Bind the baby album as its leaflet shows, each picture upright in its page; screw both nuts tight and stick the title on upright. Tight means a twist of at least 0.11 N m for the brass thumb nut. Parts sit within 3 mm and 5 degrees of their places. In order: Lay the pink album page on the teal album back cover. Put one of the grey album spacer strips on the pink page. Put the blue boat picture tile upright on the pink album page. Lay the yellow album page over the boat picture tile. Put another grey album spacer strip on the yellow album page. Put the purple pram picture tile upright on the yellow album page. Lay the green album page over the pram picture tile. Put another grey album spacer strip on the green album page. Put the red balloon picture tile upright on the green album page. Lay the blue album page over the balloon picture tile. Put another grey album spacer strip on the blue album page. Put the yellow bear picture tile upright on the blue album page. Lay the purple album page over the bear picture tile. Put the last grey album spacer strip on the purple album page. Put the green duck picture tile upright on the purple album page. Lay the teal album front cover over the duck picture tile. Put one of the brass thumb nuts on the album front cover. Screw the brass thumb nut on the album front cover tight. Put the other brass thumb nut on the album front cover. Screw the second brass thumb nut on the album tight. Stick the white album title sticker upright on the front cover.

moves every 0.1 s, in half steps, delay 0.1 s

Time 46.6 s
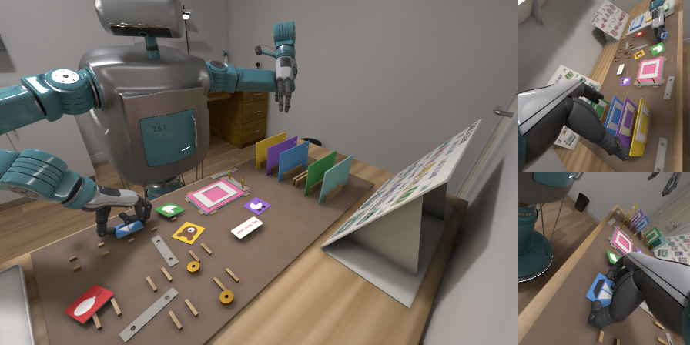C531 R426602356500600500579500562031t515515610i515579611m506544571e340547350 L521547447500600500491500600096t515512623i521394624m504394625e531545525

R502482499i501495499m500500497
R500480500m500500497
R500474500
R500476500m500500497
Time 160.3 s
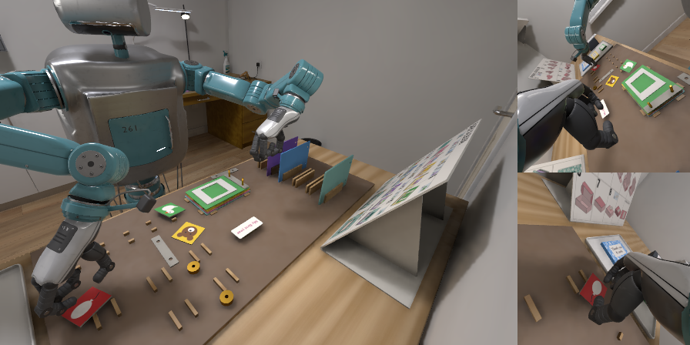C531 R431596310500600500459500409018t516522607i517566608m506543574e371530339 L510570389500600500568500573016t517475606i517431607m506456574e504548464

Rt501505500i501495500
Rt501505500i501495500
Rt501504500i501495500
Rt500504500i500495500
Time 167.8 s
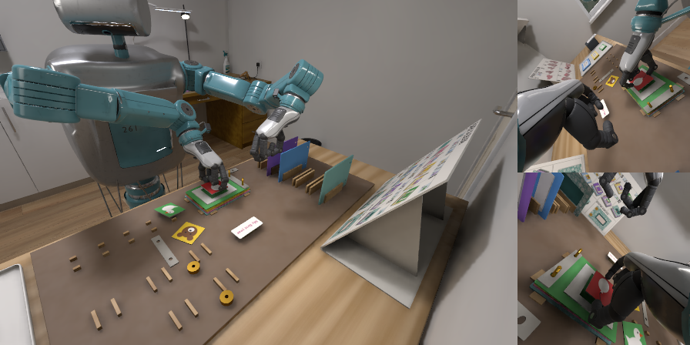C531 R473595391509599489570486430031t516515610i515579612m506545563e407526361 L510570389500600500568501573016t517475606i517431607m506456574e504548464

R496500498519500478500
R496502498521500477500t499504500i501494498m500500499
R496502498521500477500
R498502497519500478500
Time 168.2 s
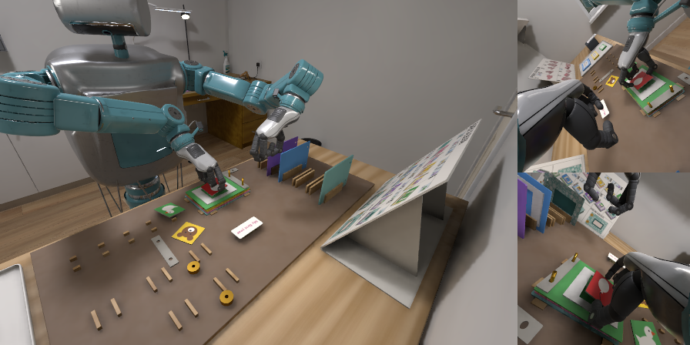C531 R473595391524597504568486428032t515515610i516579612m506545563e401530355 L510570389500600500568501573016t517475606i517431607m506456574e504548464

R498504497516500480500
R499506498510500486500
R497510499507500493500
hold
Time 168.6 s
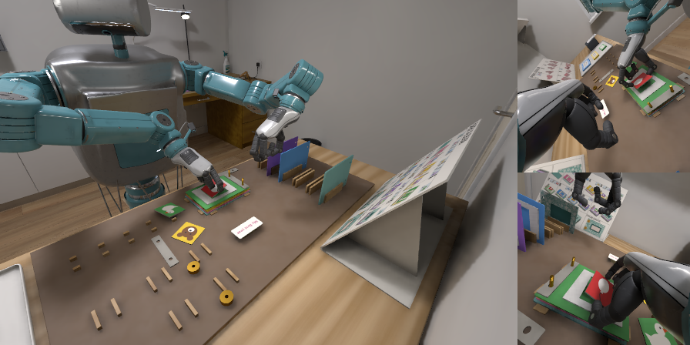C531 R473596391535593514566486426032t515515610i516579611m506545562e394535350 L510570389500600500568501573016t517475606i517431607m506456574e504548464

R498504497
hold
hold
hold
R499500498i500495499
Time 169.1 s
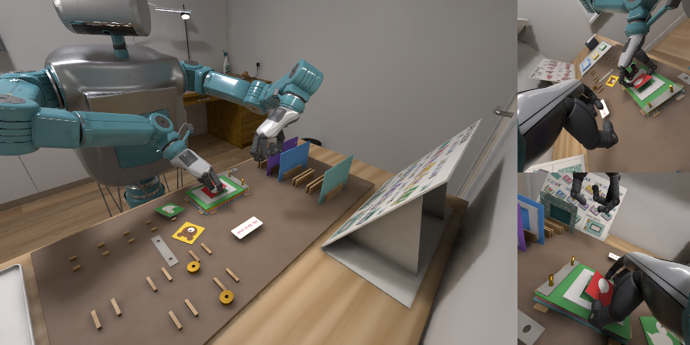C531 R472597391536592515566486426032t515515610i516579611m506545562e393536349 L510570389500600500568500573016t517475606i517431607m506456574e504548464

Rt500502500i500498500
R499498498t500500501i500500501
R500496500t499499502i500501502
R500488500t499498503i500502503
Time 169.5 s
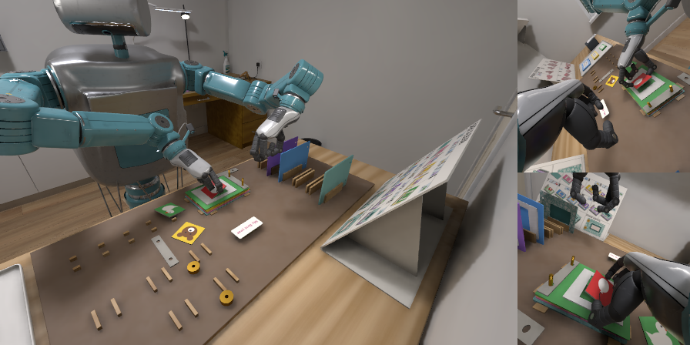C531 R472596391536592515566486426032t516515611i516580612m506545562e393535349 L510570389500600500568500573016t517475606i517431607m506456574e504548464

R500480500t500498503i500502503m500500501
R500466500t501497502i500502502m500499506
R501454502t501498501m500500507
R501454502t500498500i500501500m500500507
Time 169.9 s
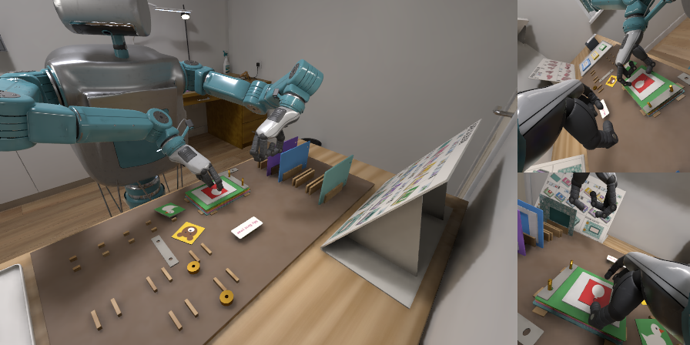C531 R472592391536592515566486426036t515512614i515582615m506544564e393533349 L510570389500600500568500573016t517475606i517431607m506456574e504548464

R500462500m500500506
R500478500m500499505
hold
hold
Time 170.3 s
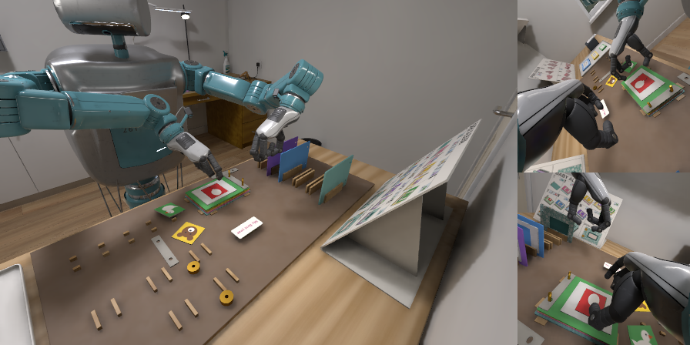C531 R472584391536592515566486426037t515511614i515583615m506544573e392528348 L510570389500600500568500573016t517475606i517431607m506456574e504548464

hold
Rt500499501i500502501m500500501
Rt501495505i500507506m499501512
Rt503488509i503515509m498511532
Rt500482508i504516508m498540547
Rt498483505i505512504m499560539
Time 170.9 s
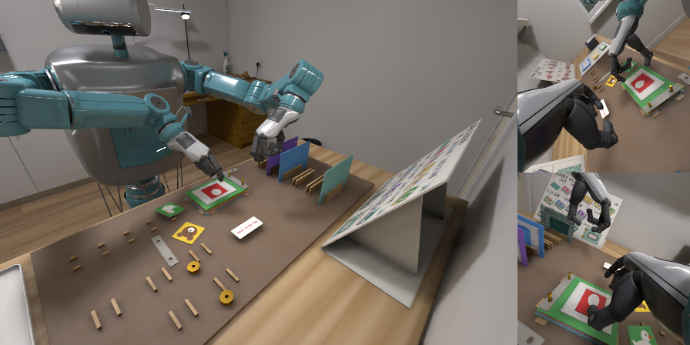C531 R472584391536592515566486426047t516505619i516591621m506544587e392528348 L510570389500600500568500573016t517475606i517431607m506456574e504548464

Rt500490501m500553520
Rt500495499i502504499m501525503
Rm500511499
hold
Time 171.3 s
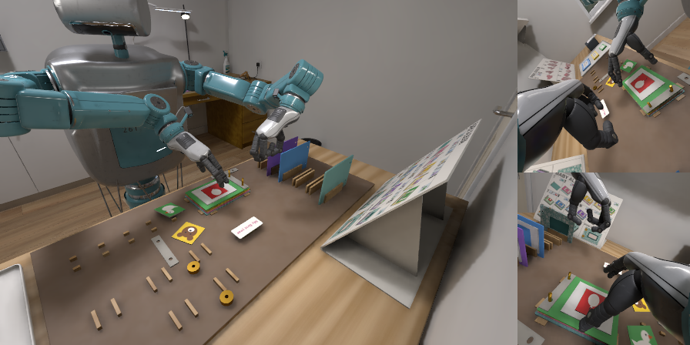C531 R472584391536592515566486426096t516489623i521604625m504602626e392528348 L510570389500600500568500573016t517475606i517431607m506456574e504548464

Rt499499500
Rt499511502i500495501m500492500 L499490506500496500500
Rt500517502i500490500m500488500 L496476517500488500500
R506494501503500498500i500490500m500488500 L493464538500478500500
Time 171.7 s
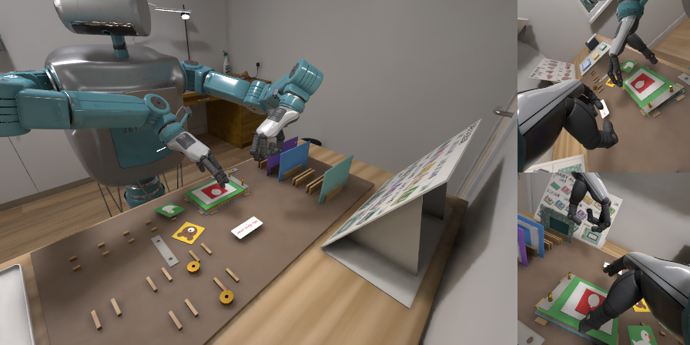C531 R472584391536592515566486426096t515489623i521602625m504605625e392528348 L510569389500600500568500574016t517475606i517431607m506456574e504548465

R515484502511498491500t500510500m500488500 L490460563500472500500
R533478508518496484500t500510499i501493499m500488500 L487462581500468500500e530508592
R555478513525494480500t500512500i500489500m500488500 L484468591501466502500
R574480520530494476500t500512500i500489500m500488500 L484472595501464502500
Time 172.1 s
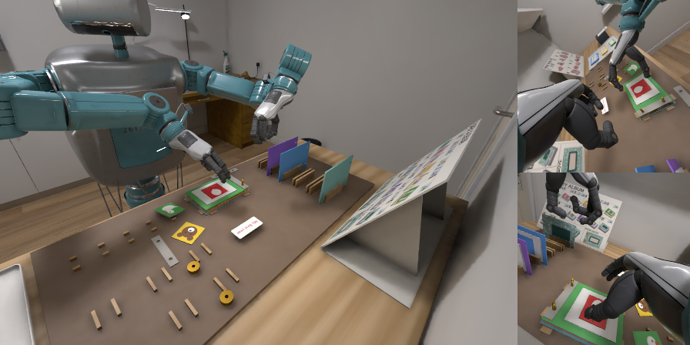C531 R476581392541589522566488426068t515507625i521591626m504589625e390529348 L508561401501600499552500585016t517475606i517431607m506456574e509550479

R582484522530494476500t500511500i500488500m500488500e521534511 L483476598501464502500
R584488525530494476500t500509500i500488500m500488500e529538517 L482480596501466502500
R585492527532494475500t500509500i500488500m500489500e533550522 L482482596501466502500
R587498526532496475500t500504500i500494500m500495500e537558529 L484484591501466502500
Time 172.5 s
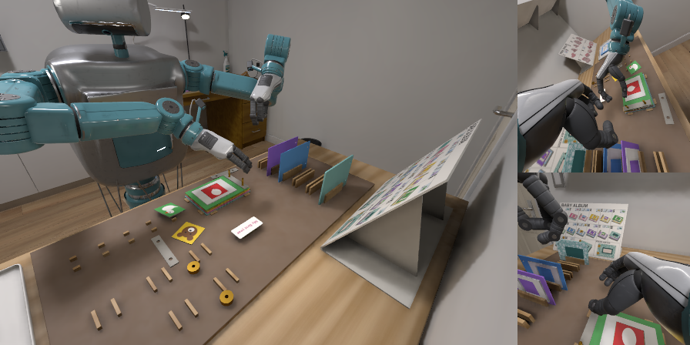C531 R493577397553574542568493427039t515520625i521576626m504574625e395536350 L503556422501600499528501596016t517475606i517431607m506456574e511551501

R585500527531496474500t500503500i500494500m500496500 L485486585501466502500
R574504527526496477500t500501499i500497499 L489490568501470502500
R554508523522496482500t500509498i500493498m500496499 L493494542501478502500
R531508516514498489500t500501500i500499500m500499500 L497498521501486502500
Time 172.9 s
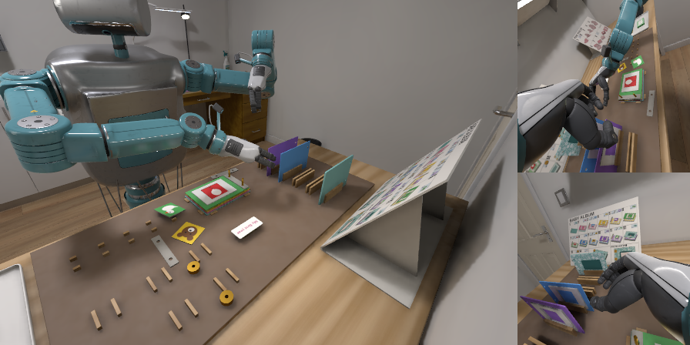C531 R511576404561553558570497429027t515525624i521567625m504567625e402548357 L500553439501600499503501600016t517475606i517431607m506456574e508547521

R513506506506500494500t500506499i500496499m500498499
Rt500498501i500502501m500501500
L500500500
hold
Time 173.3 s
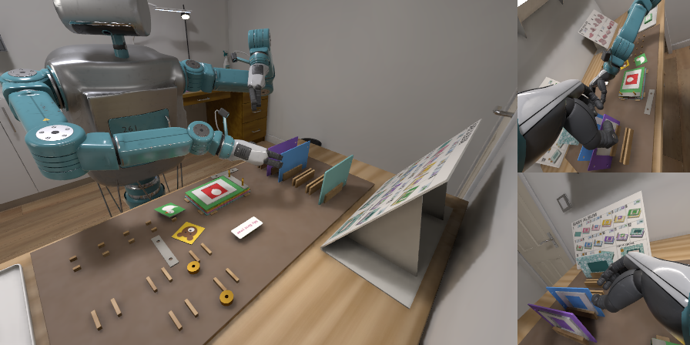C531 R515577406563546562571498429019t515530624i521564624m504565625e404553360 L500553442500600500497500600016t517475606i517431607m506456574e507546524

hold
Rt500499500
R501500502
hold
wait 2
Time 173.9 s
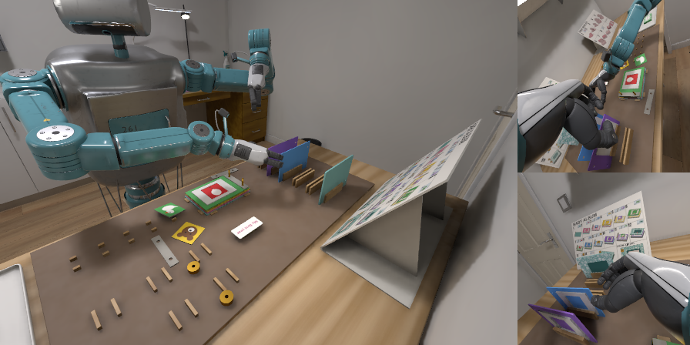C531 R515577406564546562570498429024t515527624i521566625m504566625e404554360 L500553442500600500497500600016t517475606i517431607m506456574e507546524

R515510512503500501500
R529520524506500501500
R534522531
R528518525
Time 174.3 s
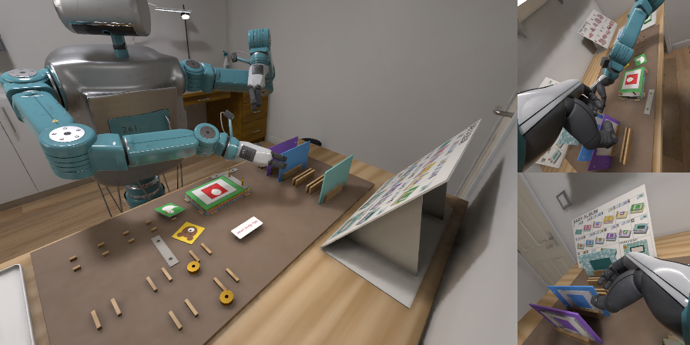C531 R519580410563545563571500429024t515527624i521566625m504566625e407555363 L500553442500600500497500600016t517475606i517431607m506456574e507546524

R515510517
hold
hold
hold
Rt500505500i500495500m500496500
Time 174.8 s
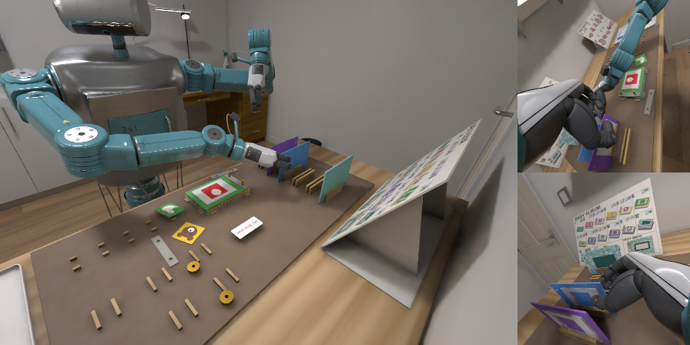C531 R522582413563545563571500429024t515527624i521566625m504566625e410557367 L499553442500600500497500600016t517475606i517431607m506456574e507546524

hold
Rt500505500i500495500m500496500
Rt500504500i500495500m500496500
Rt500504500i500495500m500496500
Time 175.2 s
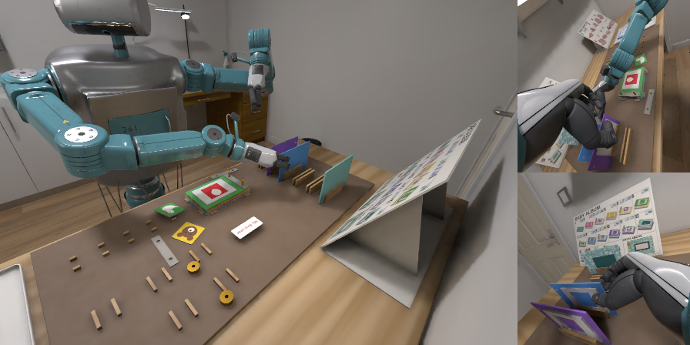C531 R522582413563545563570500429014t515532624i521561625m504562625e410557367 L500553442500600500497500600016t517475606i517431607m506456574e507546524

Rt500504500i500495500m500496500
Rt500504500i500494500m500496500
Rt500504500i500495500m500496500
Rt500504500i500494500m500496500
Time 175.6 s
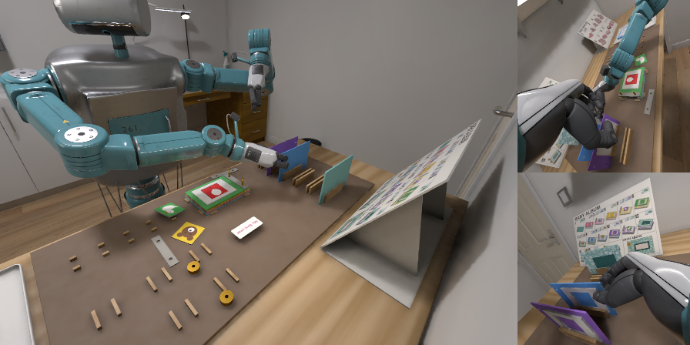C531 R522582413563545563570500429005t515536624i521555626m504558625e410557367 L500553442500600500497500600016t517475606i517431607m506456574e507546524

Rt499500500i500499499m500496500
Rm500496500
Rt500503499i500496499m500501500
R500488500t501513496i499491498m500499499
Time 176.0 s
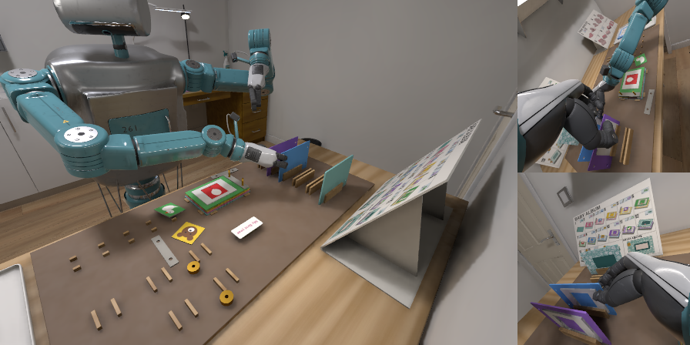C531 R522581413563545563571500429003t515536625i521553626m504554625e410557367 L500553442500600500497500600016t517475606i517431607m506456574e507546524

R500462500t502521492i499485494m500496497
R487446487t503524490i498482492m500493497
R462446462i498482492m500494497
R441454440e444460433
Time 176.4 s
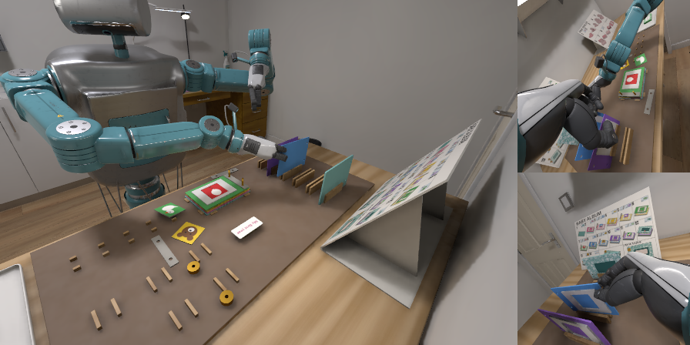C531 R520574411563545563570500429000t515540624i523551626m504553624e409552365 L500553442500600500497500600016t517475606i517431607m506456574e507546524

R429464429
R424474427505498504500
R424484432512498511500
R433492443518500517500
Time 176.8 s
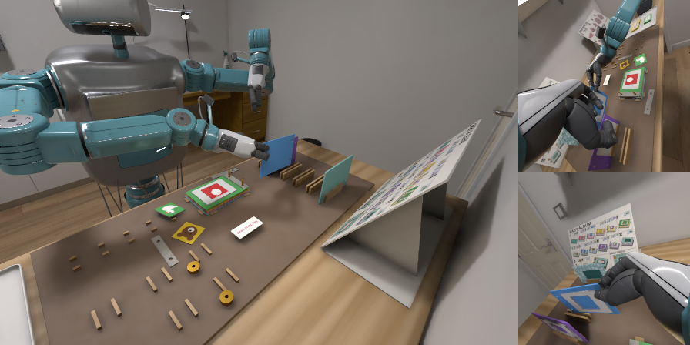C531 R505566396563545564570503429000t515540624i521551626m504553624e395545351 L500553442500600500497500600016t517475606i517431607m506456574e507546524

R447502457524502523500
R460508471527500528500e466448484
R467510478527500528500e478450490
R471512480527502528500
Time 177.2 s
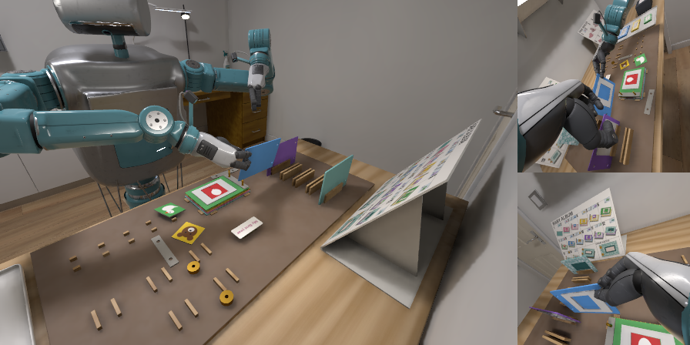C531 R494567387555543571567527431000t514540624i521551626m504553624e384537344 L500553442500600500497500600016t517475606i517431607m506456574e507546524

R473516484527502528500
R476514484529502527500
R474514485529502527500
R474514488529500527500
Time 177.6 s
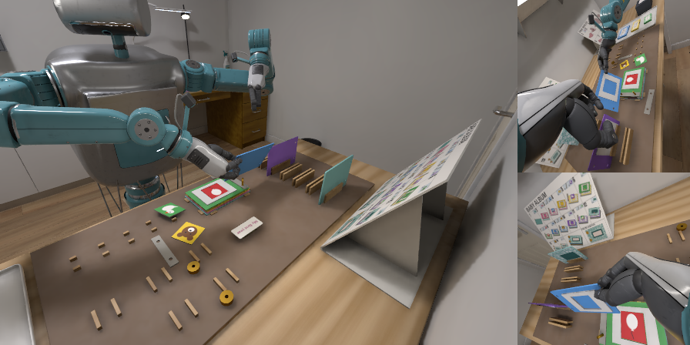C531 R488570384549539578558554438000t514540624i521551626m504553624e381532343 L500553442500600500497500600016t517475606i517431607m506456574e507546524

R475514490527500528500
R475514487527502528500t505522491i498482491
R474514485529502527500
R474514485528502525500
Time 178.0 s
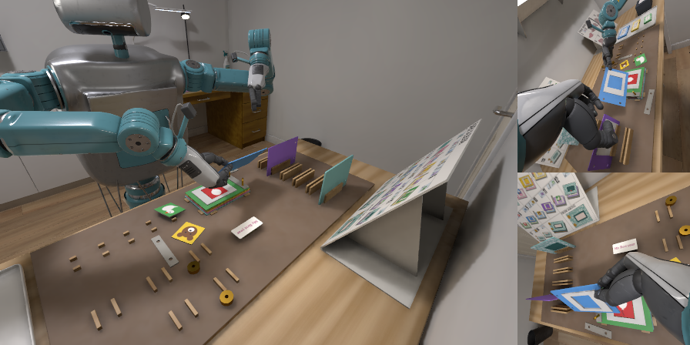C531 R483572381542531585544575451000t514540624i521550626m504553624e379536342 L500553442500600500497500600016t517475606i517431607m506456574e507546524

R475516487526500526500
R475516487527500528500
R475516487529502527500
R475516487529502527500
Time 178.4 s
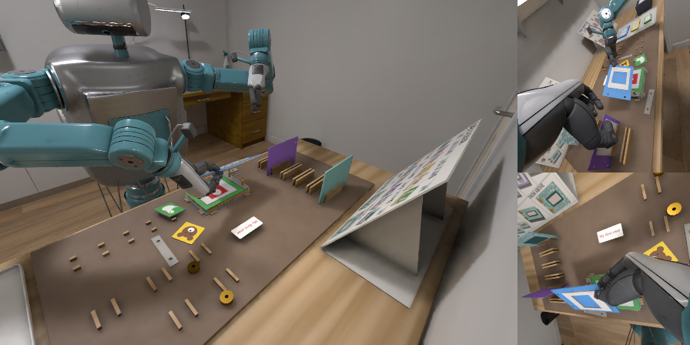C531 R477575379538521590526591468000t514540624i521550625m504553624e379540341 L500553442500600500497500600016t517475606i517431607m506456574e507546524

R474516488527502528500
R474516488526502526500
R474520485528502525500
R478528488523500521500
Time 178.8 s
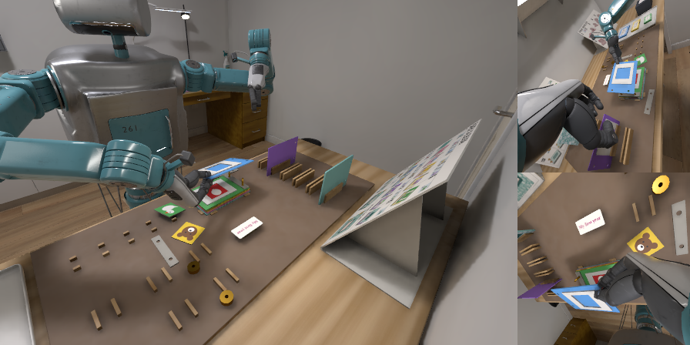C531 R471578376536510593507599487000t514539624i521550625m504553624e379543342 L500553442500600500497500600016t517475606i517431607m506456574e507546524

R487540494517500515500e506518506
R492536498508500509500
R497518499
R500504500
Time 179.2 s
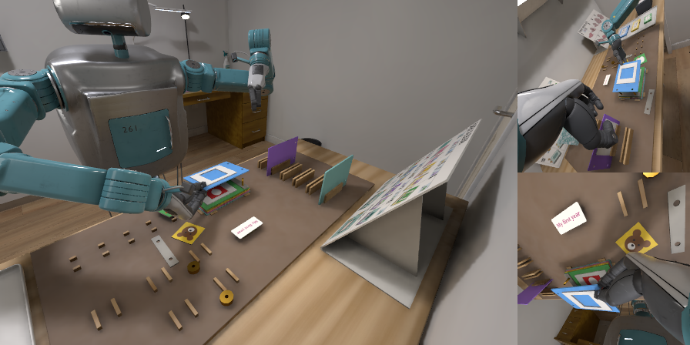C531 R468585374536504593496600497000t514539624i521550625m504553624e380547343 L500553442500600500497500600016t517475606i517431607m506456574e507546524

hold
hold
R499506498504502507500
R498512497507506512500
R496516498507506515500
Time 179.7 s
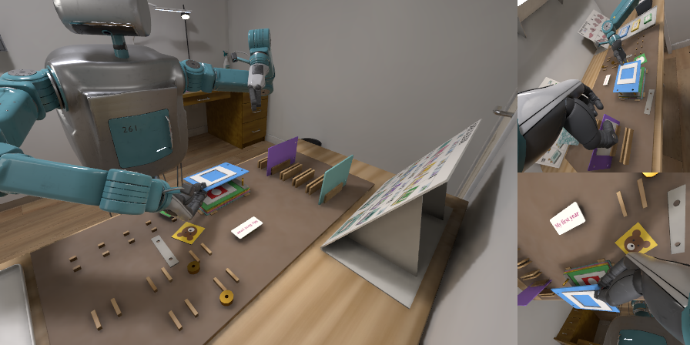C531 R468586374536504593495600498000t514539624i521550625m504553624e381548343 L499553442500600500497500600016t517475606i517431607m506456574e507546524

R496514498506506513500
hold
R500504500
hold
